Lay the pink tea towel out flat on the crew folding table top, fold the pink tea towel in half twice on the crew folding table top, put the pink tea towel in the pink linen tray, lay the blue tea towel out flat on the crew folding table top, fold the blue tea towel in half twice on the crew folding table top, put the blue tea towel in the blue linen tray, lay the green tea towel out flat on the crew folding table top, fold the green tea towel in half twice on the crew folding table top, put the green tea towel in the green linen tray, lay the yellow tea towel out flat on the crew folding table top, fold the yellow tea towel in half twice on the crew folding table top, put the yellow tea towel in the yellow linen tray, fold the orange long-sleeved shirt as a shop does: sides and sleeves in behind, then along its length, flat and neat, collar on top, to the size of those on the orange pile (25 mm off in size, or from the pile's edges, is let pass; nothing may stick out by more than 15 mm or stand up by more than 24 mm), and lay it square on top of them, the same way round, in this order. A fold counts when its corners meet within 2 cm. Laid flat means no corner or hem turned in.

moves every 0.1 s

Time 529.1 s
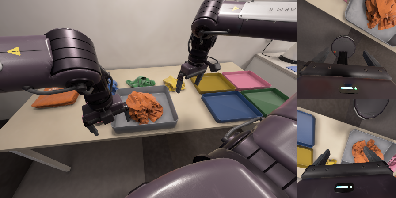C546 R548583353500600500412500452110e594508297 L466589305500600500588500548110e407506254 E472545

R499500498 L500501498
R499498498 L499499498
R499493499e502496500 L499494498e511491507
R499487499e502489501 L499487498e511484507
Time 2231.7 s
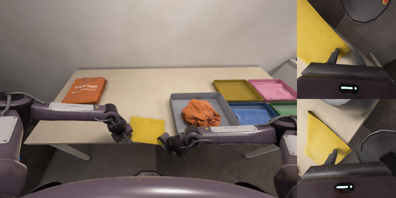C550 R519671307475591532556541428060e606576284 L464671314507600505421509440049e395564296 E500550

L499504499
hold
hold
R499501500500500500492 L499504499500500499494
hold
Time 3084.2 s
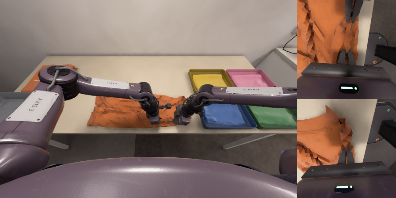C555 R541658321473596500500500400004e613551288 L516658321528596500500500400006e430561312 E500555

R499493501 L499493500
R499490501e500492501 L499491501
R499488502 L500489502
R499488503 L500488503
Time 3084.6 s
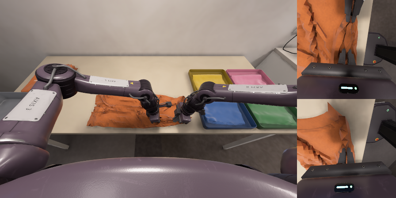C555 R540654321473596500500500400004e614548288 L516654322528596500500500400006e429559312 E500555

R499488503 L500488502
R499490501 L499490501
R499493500 L499492501
R499495500 L500495500
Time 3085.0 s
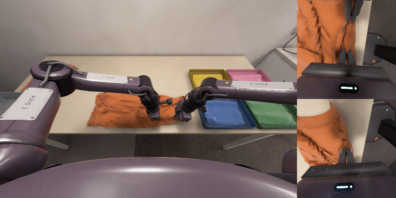C555 R540650322473596500500500400004e614546287 L516650323528596500500500400006e428557312 E500555

L500498499
hold
hold
hold
R500501500499500500500 L499501500499500500500
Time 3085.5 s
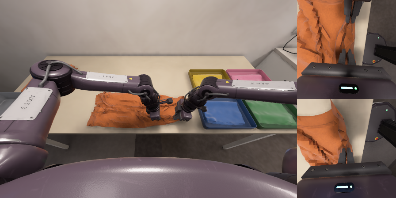C555 R540649323473596500500500400004e614546287 L516649323528596500500500400006e428557312 E500555

R500501501497500500500 L499501502498500500500
R500502503495500500500 L500502505495500500500e506497502
R500503505493500500500e490499511 L500502507492500500500
R500502506491500500500 L500501508491500500500
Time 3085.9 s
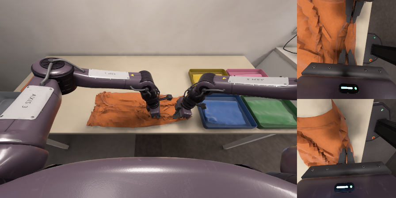C555 R541649324472596493500493400004e612546290 L516648325527596493500493400006e430555313 E500555

R499501507490500500500 L500501508490500500500
R500502506490500500500 L499502508490500500500
R501503506490500500500 L499502509491500500500
R501505506491500499500 L499504508491500500500
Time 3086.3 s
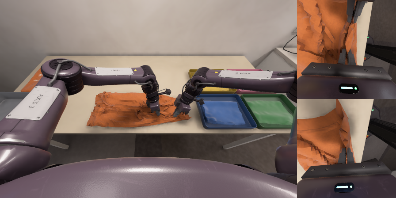C555 R541650328472593477500476403004e605546296 L516649330527593477500476403006e435556313 E500555

R500506506492500499500 L499507507492500500500
R500507505492500500500 L499508507493500500500
R499507505492500500500 L499507507493500500500
R499507505493500500500 L500507506493500500500
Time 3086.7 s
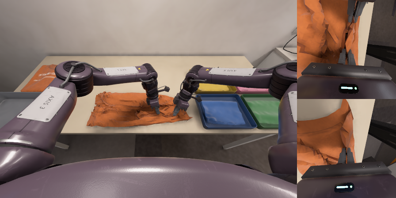C555 R541653330473590467500466406004e598549302 L516652333527591467500466406006e443558313 E500555

R499507504494500500500 L500506505494500500500
R499505502496500500500 L500504502496500500500
R499502501498500500500 L500502501498500500500
R500501500
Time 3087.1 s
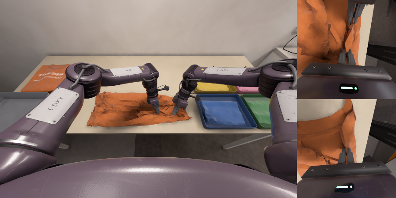C555 R541655332472588461500460409004e593550305 L516654335527588461500460409006e449560313 E500555

hold
hold
hold
R499502499502500500500 L499502499502500500500
R499503498504500500500 L499503499504500500500
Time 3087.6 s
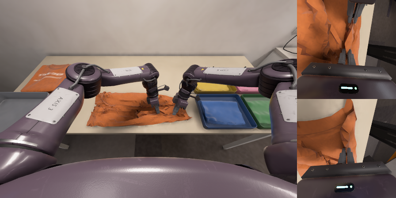C555 R541655332472588462500461408004e593550304 L516654335527589462500461408006e449560313 E500555

R500504496508500499500 L499505498508500500500
R500505496511500499500 L499506498511500500500
R499504497510500500500 L499505499510500499500
R499503499506500501500 L499503499507500499500
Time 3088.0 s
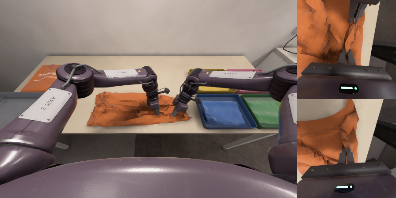C555 R541657331473593474500473404004e600550301 L516656334527593474500473404006e442560313 E500555

hold
R499501499501500500500
L500501500
hold
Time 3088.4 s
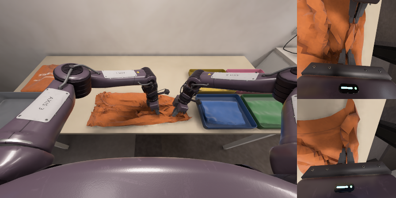C555 R541657331472593477500476403004e601550299 L516656334528593477500476403006e440560313 E500555

hold
R500500499500500500515 L499501499500500500504
R500500499500500500506
hold
R499501499
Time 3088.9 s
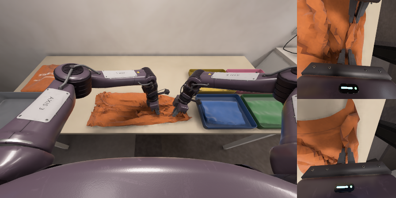C555 R541657331472593477500476403013e601550299 L516656334527593476500475403010e441560313 E500555

hold
hold
hold
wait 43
R500500499500500500510 L500500499501500500510
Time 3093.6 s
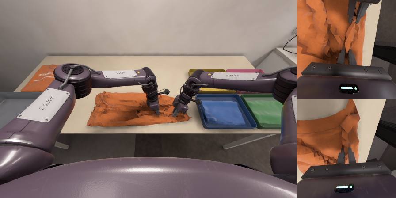C555 R541657331472593477500476403010e601550299 L516656334527593477500476403010e441560313 E500555

hold
hold
hold
hold
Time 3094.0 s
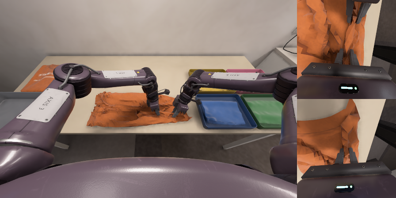C555 R541657331472593477500476403017e601550299 L516656334527593477500476403020e440560313 E500555

hold
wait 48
R499499499501500499500 L499499499
R499497499502500499505 L498497500501500500505
R500492500503500500500 L498491501503500500500
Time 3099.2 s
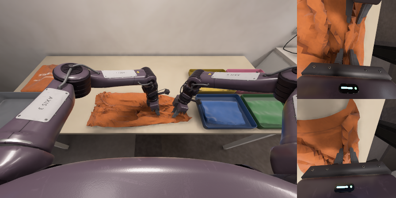C555 R541656331473594478500477403020e602550299 L516656334527594478500477403020e440560313 E500555

R500487501504500500504e507489496 L498486501504500500504
R500484500505500500500 L498484501505500500500
R499483500506500500506 L498483500506500500500
R500483501506500500500 L498483500506500500500
